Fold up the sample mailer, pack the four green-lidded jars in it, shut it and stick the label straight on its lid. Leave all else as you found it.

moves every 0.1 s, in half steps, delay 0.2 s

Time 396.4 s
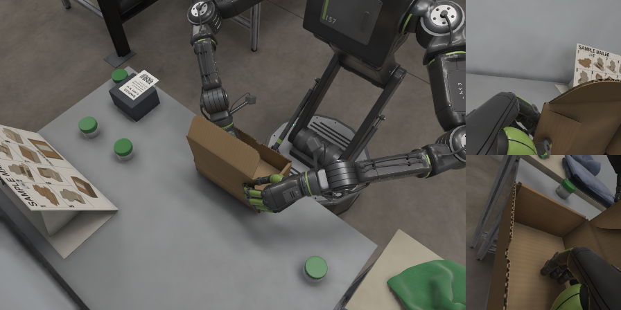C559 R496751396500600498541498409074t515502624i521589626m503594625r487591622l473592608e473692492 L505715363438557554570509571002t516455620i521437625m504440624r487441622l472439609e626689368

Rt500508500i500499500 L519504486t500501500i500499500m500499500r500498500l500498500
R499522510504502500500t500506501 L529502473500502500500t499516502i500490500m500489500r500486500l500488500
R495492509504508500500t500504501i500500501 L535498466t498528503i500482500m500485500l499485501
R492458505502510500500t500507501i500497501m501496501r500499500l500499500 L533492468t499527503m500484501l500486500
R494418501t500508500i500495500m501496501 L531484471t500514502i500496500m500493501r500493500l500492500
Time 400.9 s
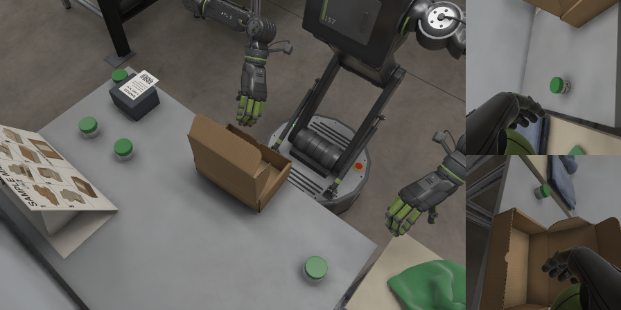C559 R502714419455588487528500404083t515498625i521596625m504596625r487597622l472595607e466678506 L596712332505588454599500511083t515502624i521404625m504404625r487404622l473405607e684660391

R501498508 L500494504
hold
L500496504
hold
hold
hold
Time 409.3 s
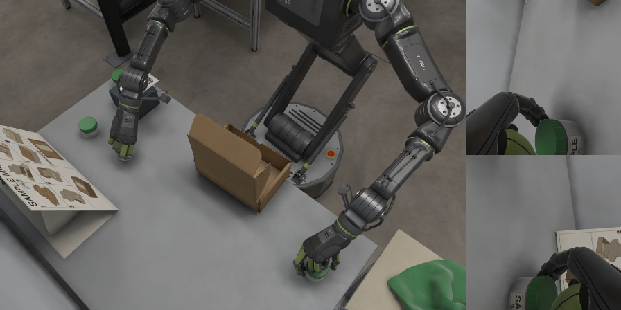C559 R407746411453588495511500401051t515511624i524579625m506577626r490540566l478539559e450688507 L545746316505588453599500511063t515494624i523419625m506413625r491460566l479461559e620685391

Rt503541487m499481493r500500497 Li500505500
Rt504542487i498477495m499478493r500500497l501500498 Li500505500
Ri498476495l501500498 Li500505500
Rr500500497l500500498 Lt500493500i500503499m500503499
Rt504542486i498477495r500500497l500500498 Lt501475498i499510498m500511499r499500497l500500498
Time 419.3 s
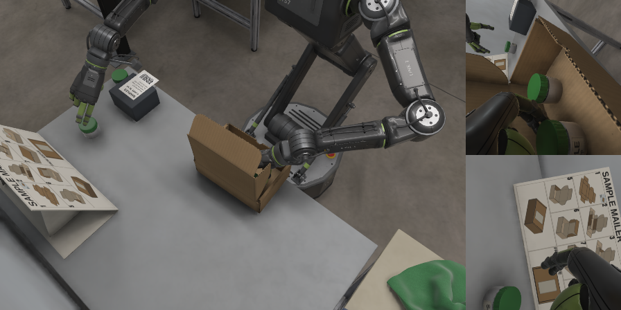C559 R384722432453588507485500401091t515494624i524600626m506599626r490540566l478539559e442676520 L504744379474588461583501445045t515487624i525425626m506429624r490457556l478458551e610690389

L500498502500500500500
hold
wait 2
R500502502t500501500i500499500m500499500 Lt506458488i496529491m500508497
R494522503t500504501 Lt503479497i498516497m500504499
R486542503t500509502i500496501m500496500r500501498l501501498 Lt500501500i500500501m500499500
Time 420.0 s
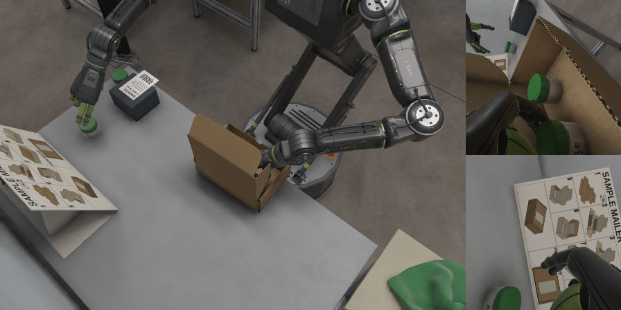C559 R384722432453588507485500401091t515494624i524600626m506599626r490540566l478539559e442676520 L504744379474588461583501445045t515487624i525425626m506429624r490457556l478458551e610690389

R485552506500502500500t500503501i500499500m500499500r500501500l501500500 Lt500502500i500498500m500498500
R485554506t500508501i499496501m500496500r500500498l500500499 L502492502t500504500i500496500m500496500
R483552506t500498500i500501500m500499500r500500501l500500501 L509464511498500500500t500508499i499488498m500488500r500502502l500501502
R484552504t500509501i500496501m500493500r500500499l500500499 L518430520t500501500i499495499m500493500r500502504l500501504
R483548506t500497498i500499499m500497500r500500501l500500501 L529422531t500507500i499489499m500487500l501503504
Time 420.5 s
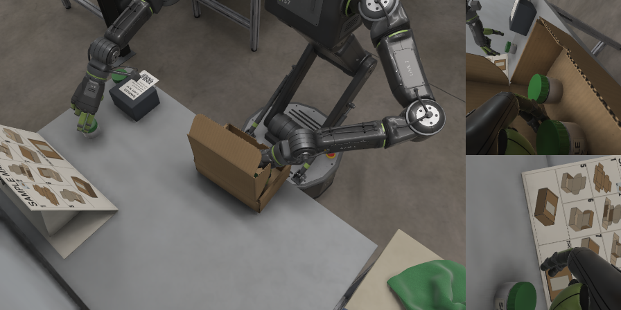C559 R379736433454588507484500401079t515502626i523597626m506595626r490540565l479539559e444682516 L504741379474588461583500445056t515492624i525419626m506423625r490458556l478459551e611689389

R481544506t500496498m500495500 L540428538t500504500r500501506l501501505
R488526505t500495498i500500499m500495500 L547432541m500492501l500500503
R498508502t500501500i500497500 L548438539502498498500t500501500r500500504l500500503
Rt500504500i500496500m500495500 L549458523502486498500r500500502
Rt500504500i500496500m500495500 L549480507500472500500r500500502
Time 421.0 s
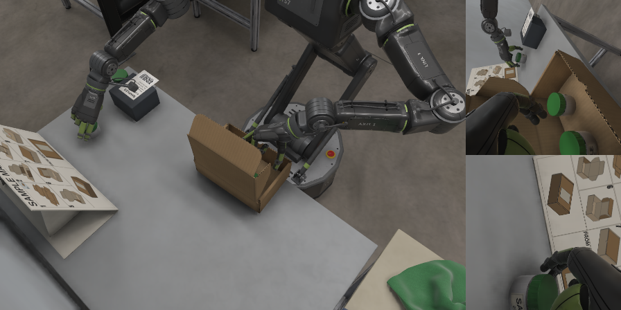C559 R375746433454588507484500401076t515500625i524594626m506588626r490540566l478539559e449686508 L515722388474588460584500446074t515498624i524409625m507409625r490460564l478460557e622679390

Rt500503500i500497500m500495500 L548492497500466500500t500499500r500500502l501500501
Rt500503500i500496500m500495500 L548494495500466500500i500501500
Rt500504500i500496500m500495500 L548494495500466500500
Ri500496500m500495500 L548492495500466500500
Rt500504500i500496500m500494500 L549490487500466500500
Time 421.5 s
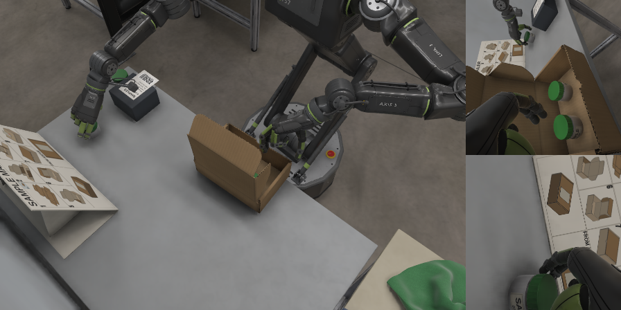C559 R375746433453588507484500401063t515506625i523588626m506580626r490540566l478539559e449686508 L529719388487588454596500473074t515498624i524409625m507409626r490460566l479461559e634673395

Rt500504500i500496500m500494500 L550486475500470500500t500502500i500497500m500498500
Rt500504500i500496500m500494500 L552484454500478500500
Rt500504500i500496500m500494500 L552480436500486500500t500505500i500495500m500496500
Rt500499500i500495500m500500499 L552476424500490500500
Ri500495500 L549476427500490500500
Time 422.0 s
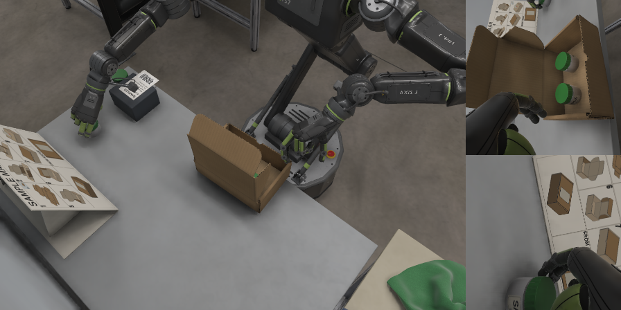C559 R375746433453588507484500401053t515509625i523582626m506574626r490540566l478539559e449686508 L543716377498588453600500497079t515500624i524406625m507407626r490460566l479461559e644664402

Ri500495500 L529484455
Ri500494500
Ri500494500
Rt500509499i500496499m500497499
Rt502527496i499490497m500489497r500500498l501500498
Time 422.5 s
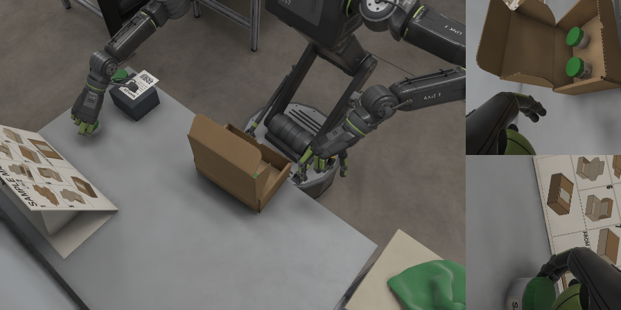C559 R375746433453588507484500401052t515507625i524575626m506574625r490540566l478539559e449686508 L550713367500588453600500501083t515503624i524404625m507405626r490460566l479461559e648660405

Rt503542490i498483495m500483494r500500497
Rt504542488i498478494m500481493l501500497
Rt504543488i498475494m499479493r500500497
R502476504m499478492r500500497l501500498
R503436508r500500497l500500498
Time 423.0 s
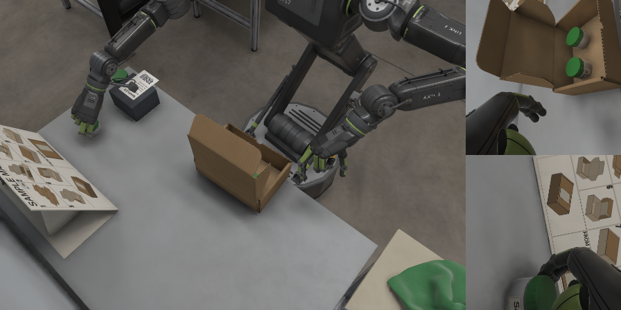C559 R375746433453588507484500401045t515513624i525575625m506572624r490540563l479539556e449686508 L550713367500588453600500501083t515503624i524404625m507405626r490460566l479461559e648660405

R504408516t505543487i496476493r500500497l500500498
R509404527t504540489i496478494m500482493l500500498e468454556
R519414530t505543487i496476493m500480492r500501497l500501498
R533426529l500501498
R552448519500496498500
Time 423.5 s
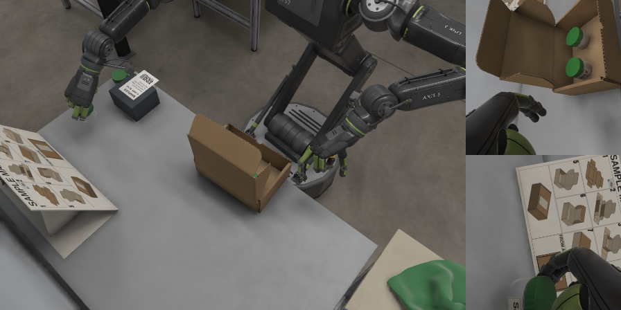C559 R377724437453588507484500401046t515512624i524574626m506571625r490540559l479540553e441677522 L550713367500588453600500501083t515503624i524404625m507405626r490460566l479461559e648660405

R573470504500492498500i498476493r499501499l500501499
R590486495502490498500
R597494490502488498500
R599498488500488500500r500501499l500501499
R599498488500490500500
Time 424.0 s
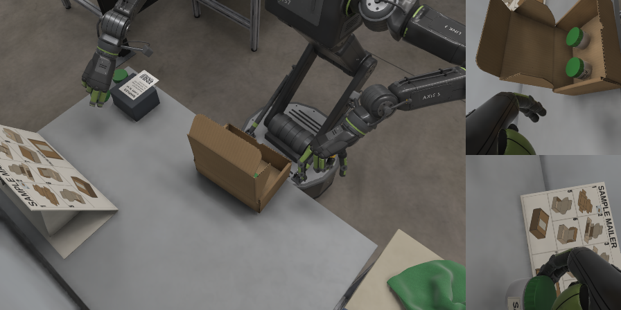C559 R398716438453588504492500400045t515512624i525574626m506571625r490542557l478541552e439675534 L550713367500588453600500501083t515503624i524404625m507405626r490460566l479461559e648660405

R599496486500490498500e500498500
R597494486500488498500
R597494488500488500500
R599496488502488500500
R597496488502490498500t504539490i497478494m500482494r500501499
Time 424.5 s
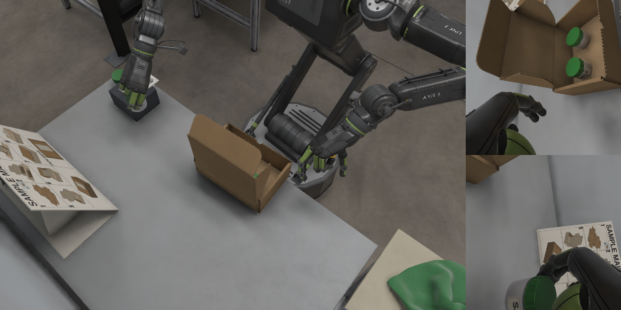C559 R425715434453588498502499400045t515512624i525574626m506571625r490542556l478542551e439675534 L550713367500588453600500501083t515503624i524404625m507405626r490460566l479461559e647660405

R597496488500490498500t504543487i497476493m499480492
R597496488500488500500t503536491i497480495m499483494
R597496488500488500500t503531493i497482495m500485495e506500463
R599496488500490500500
R597494488500490500500
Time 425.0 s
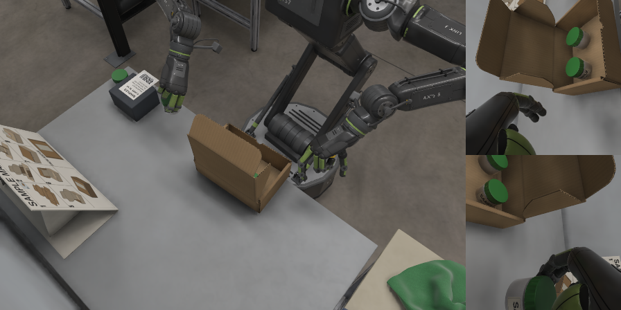C559 R452715429453588494513500401046t515512624i524574626m506571625r490543555l478542551e440677526 L550713367501588453600500502083t515503624i524404625m507405626r490460566l479461559e647660405

R587496485500484498500
R570502481500474498500
R558506478500468500500
R554506476500466500500t503536492i497480495m499483494
R556506474500468498500t504540490i497478494m499481493
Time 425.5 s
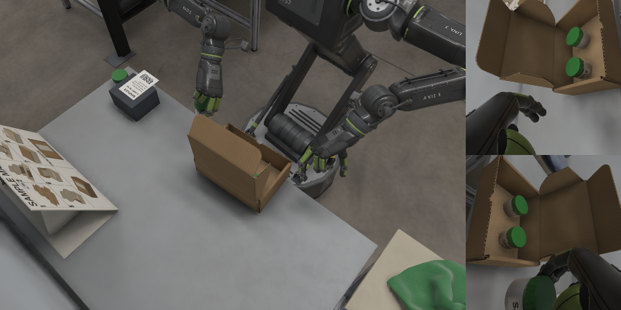C559 R475715424455588485532500405046t516512624i524574625m507571625r490543555l478542551e444678515 L550713367500588453600500501083t515503624i524404625m507405626r490460566l479461559e647660405

R557506472500468498500t504544487i497476493m499480492e513496467
R565508469500472500500t504541489i497478494m500481493
R570508462500478500500t503534493i498481496m500485495
R576508456498482500500t502531494i498482496
R578508454498482500500
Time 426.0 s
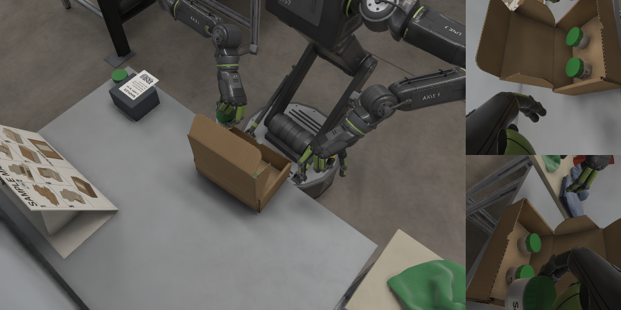C559 R492718414461588474557501418046t516512624i524574626m506571625r490543555l478542551e449679504 L550713367500588453600500501083t515503624i524404625m507405626r490460566l479461559e647660405

R580510455500482500500
R578510456500484498500t503534492i497481495
R568514455498486498500
R552522456498488500500t503538490i497479494m500483493e544508457
R522538458498490500500t503542488i497477493m500481492e535512470
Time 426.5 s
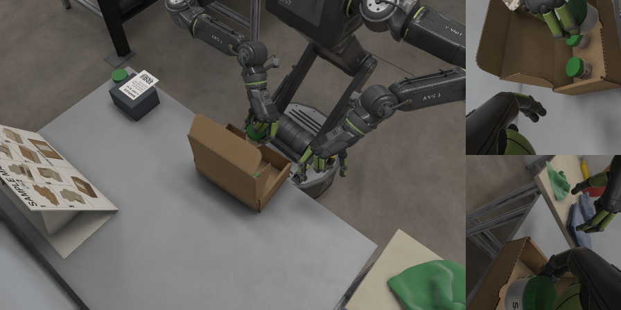C559 R514722400466588468569500427046t516512624i524574626m506571625r490543555l478542551e461682488 L550713367500588453600500502083t515503624i524404625m507405626r490460566l479461559e647661405

R488556459t504544487i497476493m499480492e525524485
R475564468m499480492e517530494
R485564488 L500498502
R496556500
R500550504t504538489i499479494m499481492
